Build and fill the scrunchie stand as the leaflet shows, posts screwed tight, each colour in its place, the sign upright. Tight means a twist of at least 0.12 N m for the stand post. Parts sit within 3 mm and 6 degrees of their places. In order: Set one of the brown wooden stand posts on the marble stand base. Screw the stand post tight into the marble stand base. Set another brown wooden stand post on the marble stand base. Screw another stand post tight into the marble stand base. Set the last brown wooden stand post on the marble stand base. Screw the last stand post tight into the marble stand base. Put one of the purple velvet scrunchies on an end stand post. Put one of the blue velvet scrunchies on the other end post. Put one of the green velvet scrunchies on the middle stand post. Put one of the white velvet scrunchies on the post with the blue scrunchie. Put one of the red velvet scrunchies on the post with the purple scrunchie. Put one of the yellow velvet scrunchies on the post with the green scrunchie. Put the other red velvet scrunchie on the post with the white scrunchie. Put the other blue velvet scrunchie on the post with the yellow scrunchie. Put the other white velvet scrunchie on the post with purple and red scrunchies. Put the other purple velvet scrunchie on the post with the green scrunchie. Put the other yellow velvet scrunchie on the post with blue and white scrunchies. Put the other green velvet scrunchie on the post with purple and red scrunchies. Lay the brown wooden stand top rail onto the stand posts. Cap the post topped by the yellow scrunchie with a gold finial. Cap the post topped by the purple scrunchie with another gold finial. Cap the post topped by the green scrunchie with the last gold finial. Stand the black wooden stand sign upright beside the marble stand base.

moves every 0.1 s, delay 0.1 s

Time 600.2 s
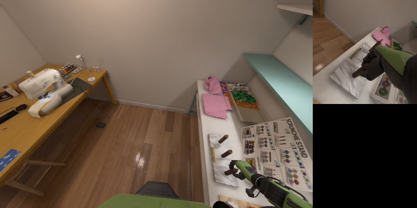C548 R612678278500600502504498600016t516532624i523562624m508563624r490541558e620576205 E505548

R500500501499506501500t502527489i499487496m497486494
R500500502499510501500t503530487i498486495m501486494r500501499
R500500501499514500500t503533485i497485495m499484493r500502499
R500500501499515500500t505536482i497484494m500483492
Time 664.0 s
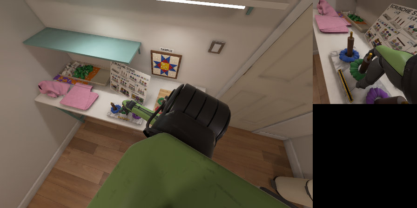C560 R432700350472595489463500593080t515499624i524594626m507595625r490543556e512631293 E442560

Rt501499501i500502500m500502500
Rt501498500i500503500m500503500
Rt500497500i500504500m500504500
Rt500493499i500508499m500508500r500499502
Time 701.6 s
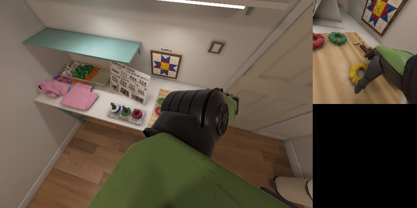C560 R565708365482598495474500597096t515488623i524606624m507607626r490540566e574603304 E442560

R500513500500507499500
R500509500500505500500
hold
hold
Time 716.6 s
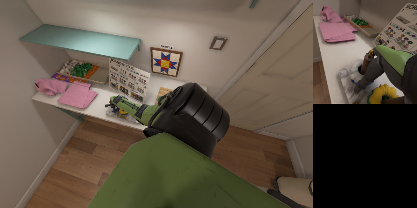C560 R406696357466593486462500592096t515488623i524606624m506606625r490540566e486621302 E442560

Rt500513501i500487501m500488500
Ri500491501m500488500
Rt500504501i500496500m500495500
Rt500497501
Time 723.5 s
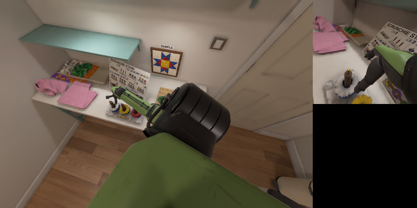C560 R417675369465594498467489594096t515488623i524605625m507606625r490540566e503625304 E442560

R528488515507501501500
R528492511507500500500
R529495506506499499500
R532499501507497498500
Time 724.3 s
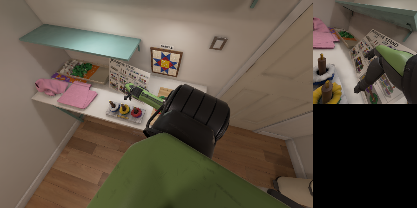C560 R446672372467593514459473587096t515488623i524605625m506606625r490540566e535625304 E442560

R542510478503492496500
R542510477502493496500
R542509477500494496500
R542510478498496496500
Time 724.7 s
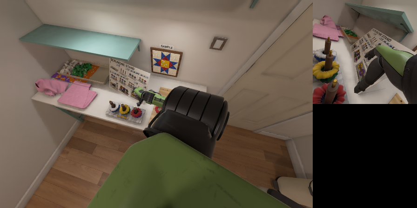C560 R464676363471595514448473581096t515488623i524605625m506606625r490540566e554619302 E442560

R542512479496497496500
R543514482494500495500
R544516486493503495500
R543517491492506495500
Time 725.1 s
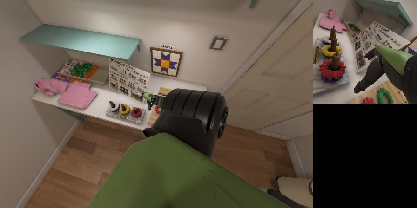C560 R483681355477597506447482583096t515488623i524605625m506606625r490540566e568610303 E442560

R543518495492509495500
R539517499493511495500
R535516501494511496500
R529513502495511497500
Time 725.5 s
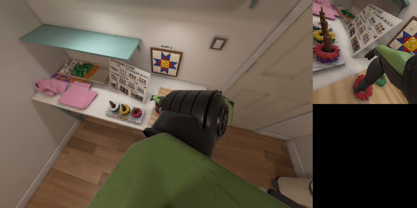C560 R500689354484599498459495591096t515488623i524605625m506606625r490540566e574604303 E442560

R522510503496509498500
R514508502498507498500
R509506501499504499500
R504503501499502500500
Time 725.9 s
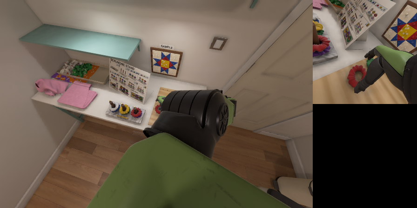C560 R507692355486599496468499595096t515488623i524605625m506606625r490540566e574603303 E442560

hold
hold
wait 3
R499500499
hold
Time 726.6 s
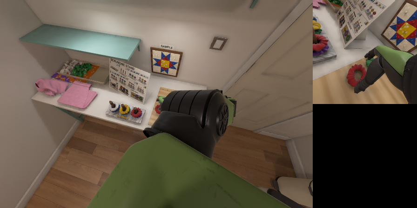C560 R507693355486599496469500595096t515488623i524605625m506606625r490540566e574603303 E442560

hold
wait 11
R500504500
R500509500500501499500
R500515500
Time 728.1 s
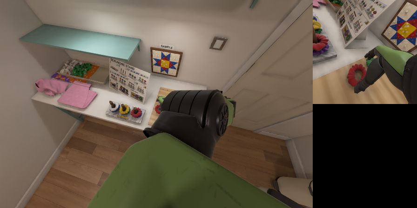C560 R507695355486599496469500595096t515488623i524605625m506606625r490540566e573605302 E442560

R500518500
R500519501
R499519501
R499516500
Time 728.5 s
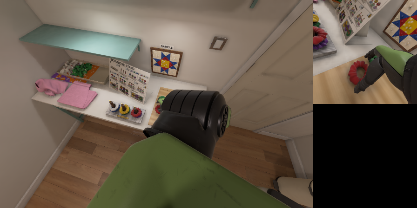C560 R507703355486599496470500595096t515488623i524605625m506606625r490540566e569611298 E442560

R499512500
hold
R499502500
hold
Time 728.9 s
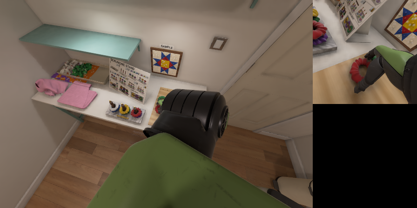C560 R507706355486599496470500595096t515488623i524605625m506606625r490540566e566613297 E442560

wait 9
Rt500511502i500494501m500495500
Ri500487501m500488500
Rm500488500
Rt500505500m500495500
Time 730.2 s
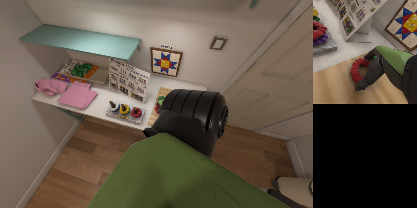C560 R507706355486599496470500595085t515497624i523595627m506598625r490540566e566614297 E442560

Rt500501500i500505499
Rt500505501i500503500m500499500
Rt500509501i500499501m500496500r500500497
Rt500513501i500494501m500493500
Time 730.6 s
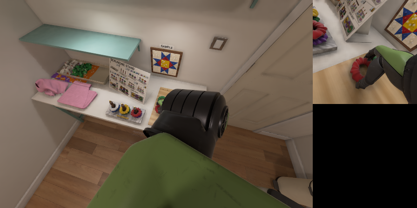C560 R507706355486599496470500595082t515499625i524597626m506596625r490540566e566614297 E442560

Rm500492500r500500497
Rr500500497
hold
Rr500500497
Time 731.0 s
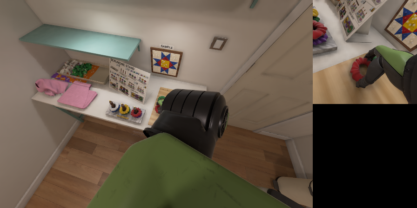C560 R507706355486599496470500595079t515501625i524595626m507595625r490541561e566614297 E442560

Rr500501497
R500499500
R501495500
R501490500r500501498
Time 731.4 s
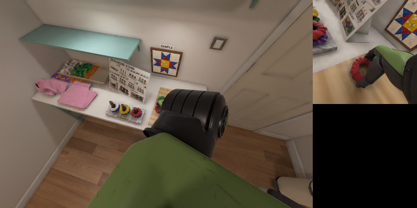C560 R507705355486599496470500595079t515501625i524595626m507595625r490542558e567613297 E442560

R500483500
R499479500
R498480499501498498500
R495482499502497497500
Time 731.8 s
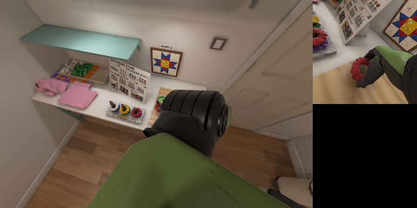C560 R506697355487599496469500595079t515501625i524595626m507595625r490542556e571608300 E442560

R489482499502497497500
R483481498502497497500
R475479497503497498500
R468477498503497500500
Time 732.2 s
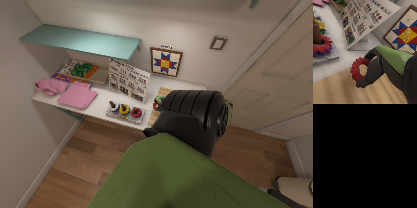C560 R500689355492600499464498593079t515501625i524595626m507595625r490542556e571607302 E442560

R464475500503498502500
R462475502503498502500
R460476504503499502500
R459478507503500502500
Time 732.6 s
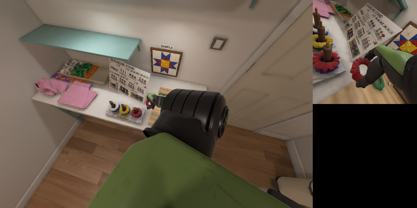C560 R484679356489599504462492592079t515501625i524595626m507595625r490542556e564612303 E442560

R459479509503501503500
R458480510
R458482510501502502500
R458483510500502502500
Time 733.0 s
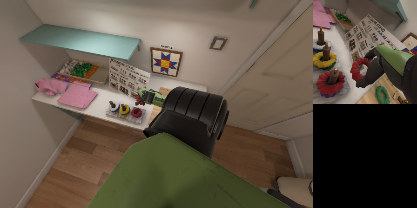C560 R466670360486599506464489593079t515501625i524595626m507595625r490542556e550621303 E442560

R458484508499501502500
R456485505498500503500
R455488503498500504500
R455490502497499504500
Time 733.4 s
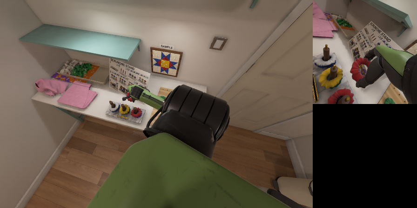C560 R447664362482598504465490593079t515501625i524595626m507595625r490542556e531626303 E442560

R455492499496499504500
R455493496496498504500
R454496495496497504500
R455499494496497504500
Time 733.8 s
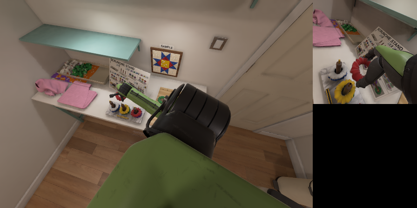C560 R427662361476597497463494593079t515501625i524595626m507595626r490542556e512628302 E442560

R458503494496497503500
R464506495496497502500
R470507495497497501500
R476506496498497501500
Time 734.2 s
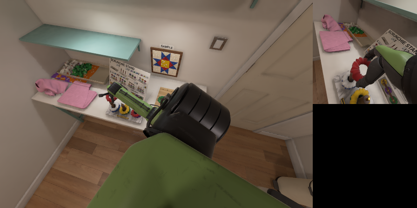C560 R412664358474596491459498591079t515501625i524595626m507595626r490542556e497625301 E442560

R483505496498498501500
R490505497
hold
R499500500500500500500
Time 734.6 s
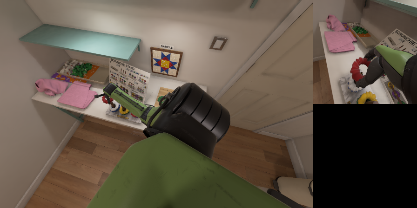C560 R406666357474596488457499590079t515501625i524595626m507595626r490542556e493624301 E442560

hold
hold
hold
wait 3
R501505501500500499500
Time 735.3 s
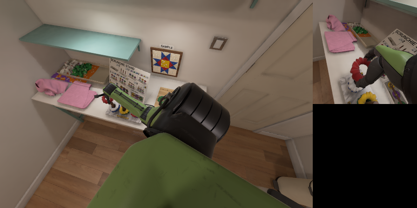C560 R406666357474596488457499591079t515501625i524595626m507595626r490542556e492624301 E442560

R501511501
R500516501500499499500
R500520500
R500523499
